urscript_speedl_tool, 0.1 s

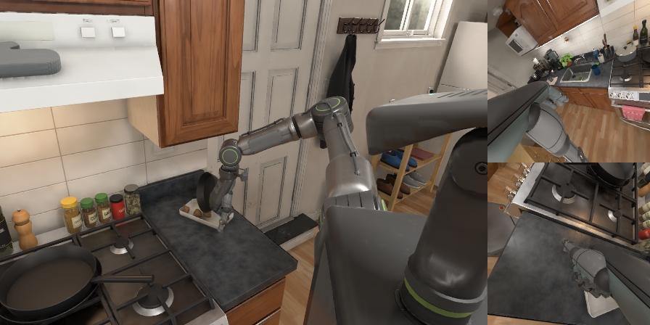R 12 678 939, 51 85 16, -79 53 -30, 0, tips 77 114 94, 23 49 75, 6 47 75, -10 44 70, -31 50 83. L -235 179 -123, 0 100 0, 99 0 -13, 114, tips 18 13 147, 25 -124 148, 5 -124 149, -15 -125 145, -33 -123 122. Camera 1700, 3 44 90, 100 -6 0

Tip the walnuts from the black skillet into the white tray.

speedl(in_tool([0.005, 0.128, -0.050, -0.61, -0.01, -0.22]), a=5) # right
rq_move(255) # right
set_thumb([0.000, 0.000, 0.000]) # right
set_index([0.000, 0.000, 0.000]) # right
set_middle([0.000, 0.000, 0.000]) # right
set_ring([0.000, 0.000, 0.000]) # right
set_little([0.000, 0.000, 0.000]) # right
speedl(in_tool([-0.002, -0.002, 0.002, 0.00, 0.00, 0.00]), a=5) # left
rq_move(0) # left
set_thumb([0.000, 0.000, 0.000]) # left
set_index([0.000, 0.000, 0.000]) # left
set_middle([0.000, 0.000, 0.000]) # left
set_ring([0.000, 0.000, 0.000]) # left
set_little([0.000, 0.000, 0.000]) # left
